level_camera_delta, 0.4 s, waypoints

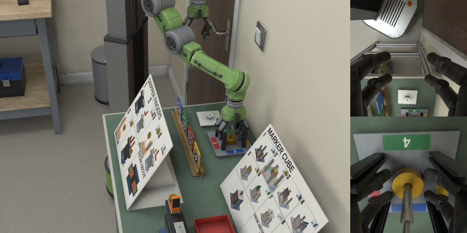R 242 1186 1452, 0 100 0, 98 0 21, 44, tips 19 -31 146, 18 29 146, -18 31 146, -18 -33 146. L 114 984 1901, 0 100 0, 98 0 18, 49, tips 18 33 146, 18 -33 146, -18 -33 146, -18 33 146. Base. Camera 2025, 1 60 80, 100 -2 0

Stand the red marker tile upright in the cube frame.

R494407499500500500501t500501500i500501500m500499500r500503500 L500500500500500500499t500500500i500500500m500500500r500500500 B500500500
